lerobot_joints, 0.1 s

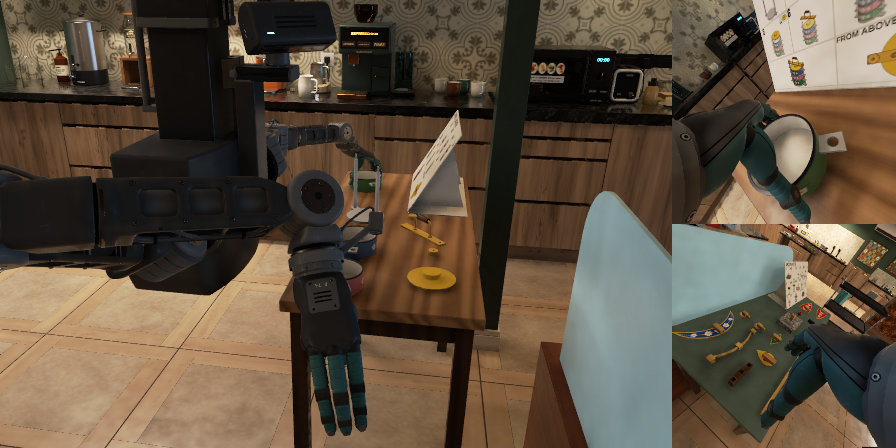R joints 30 119 -15 138 -97 90 -65, 362 -445 1009, 14 5 -99, 26 -96 -1, 96, tips 15 -12 123, 21 106 124, 4 106 125, -13 107 122. L joints 109 109 -112 48 96 -42 -12, 200 968 817, 5 6 -100, -61 -79 -8, 96, tips 15 28 114, 21 -117 117, 4 -116 119, -13 -113 118. Torso joints 370. Base. Camera 443 -984 1438, -17 91 -38, 98 18 0
{"right_j1.pos": 30.2, "right_j2.pos": 118.5, "right_j3.pos": -15.2, "right_j4.pos": 137.9, "right_j5.pos": -97.0, "right_j6.pos": 90.0, "right_j7.pos": -65.3, "right_grip.pos": 100, "right_thumb_x.pos": 15.0, "right_thumb_y.pos": -11.9, "right_thumb_z.pos": 123.1, "right_index_x.pos": 21.1, "right_index_y.pos": 105.6, "right_index_z.pos": 124.2, "right_middle_x.pos": 4.0, "right_middle_y.pos": 106.2, "right_middle_z.pos": 125.3, "right_ring_x.pos": -12.5, "right_ring_y.pos": 106.7, "right_ring_z.pos": 121.6, "left_j1.pos": 109.4, "left_j2.pos": 109.2, "left_j3.pos": -112.0, "left_j4.pos": 47.5, "left_j5.pos": 95.7, "left_j6.pos": -42.1, "left_j7.pos": -11.9, "left_grip.pos": 100, "left_thumb_x.pos": 15.5, "left_thumb_y.pos": 28.1, "left_thumb_z.pos": 113.8, "left_index_x.pos": 21.4, "left_index_y.pos": -116.9, "left_index_z.pos": 117.2, "left_middle_x.pos": 3.9, "left_middle_y.pos": -116.4, "left_middle_z.pos": 118.7, "left_ring_x.pos": -12.6, "left_ring_y.pos": -113.3, "left_ring_z.pos": 118.0, "t1.pos": 370.1, "forward.pos": 0.0, "left.pos": 0.0, "turn_left.pos": 0.0}

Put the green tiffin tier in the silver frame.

{"right_j1.pos": 30.3, "right_j2.pos": 118.6, "right_j3.pos": -15.2, "right_j4.pos": 137.9, "right_j5.pos": -97.0, "right_j6.pos": 89.9, "right_j7.pos": -65.4, "right_grip.pos": 100, "right_thumb_x.pos": 14.9, "right_thumb_y.pos": -11.9, "right_thumb_z.pos": 123.1, "right_index_x.pos": 21.1, "right_index_y.pos": 105.6, "right_index_z.pos": 124.3, "right_middle_x.pos": 3.9, "right_middle_y.pos": 106.2, "right_middle_z.pos": 125.3, "right_ring_x.pos": -12.6, "right_ring_y.pos": 106.7, "right_ring_z.pos": 121.6, "left_j1.pos": 109.3, "left_j2.pos": 109.2, "left_j3.pos": -111.9, "left_j4.pos": 47.6, "left_j5.pos": 95.6, "left_j6.pos": -42.1, "left_j7.pos": -11.6, "left_grip.pos": 100, "left_thumb_x.pos": 14.4, "left_thumb_y.pos": 15.1, "left_thumb_z.pos": 119.9, "left_index_x.pos": 20.4, "left_index_y.pos": -107.1, "left_index_z.pos": 121.6, "left_middle_x.pos": 3.9, "left_middle_y.pos": -110.2, "left_middle_z.pos": 121.1, "left_ring_x.pos": -12.6, "left_ring_y.pos": -111.0, "left_ring_z.pos": 118.7, "t1.pos": 370.1, "forward.pos": 0.0, "left.pos": 0.0, "turn_left.pos": 0.0}
